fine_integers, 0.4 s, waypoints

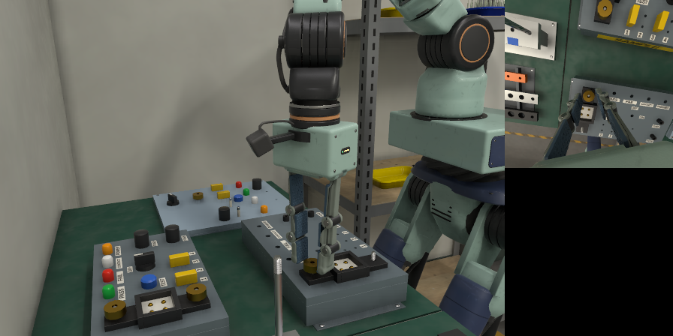R 468 231 73, 0 -1 -100, 42 -91 1, 32. Base. Camera 713 704 348, -31 -91 -28, -94 33 -3
46834,23076,7263,30616,6715,49,3243,0,0,0

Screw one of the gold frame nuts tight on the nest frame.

46843,23043,7267,30685,6756,-28,44,-6,15,1
